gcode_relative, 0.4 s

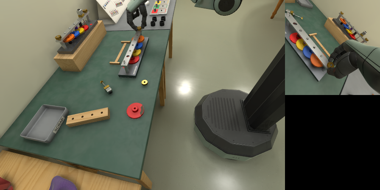R 687 -108 918, 0 0 -100, 95 32 0, 18, tips 19 36 149, 31 74 150, 8 73 150, -13 50 70. Base. Camera 448 664 1310, 24 -58 -78, -97 -20 -15

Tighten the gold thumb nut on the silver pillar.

G91 G1 X-0.8 Y-0.2 Z-0.1 A0.1 B0.1 C-30.8 S3.9
M100 (ring) 0.0 0.8 -1.5
